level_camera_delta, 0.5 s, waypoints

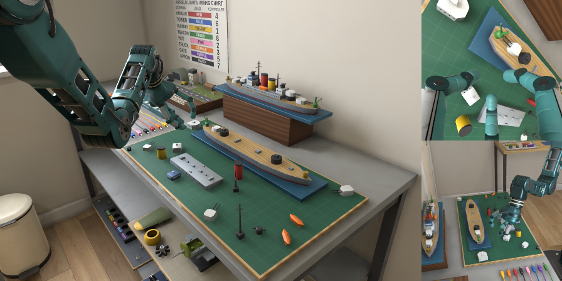R -105 394 919, 55 84 1, 56 -36 -74, 41, tips 0 -29 153, 25 14 152, -25 14 152. Base. Camera 491, -2 46 89, 100 5 0

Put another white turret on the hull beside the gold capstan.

R375539473517561563499t500500499i500500500m500500500 B500500500
